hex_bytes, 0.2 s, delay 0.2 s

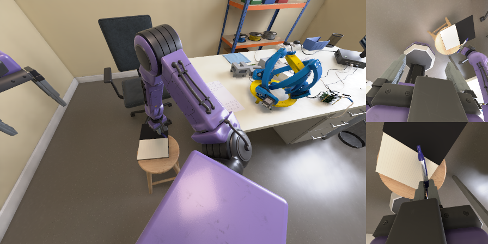R -141 638 425, 0 100 0, 69 0 72, 10. L -348 214 194, 0 100 0, 52 0 85, 94. Camera 1234, 0 79 62, 100 0 0

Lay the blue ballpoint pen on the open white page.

8336F59BA8007FB758FFF800800800800800800000
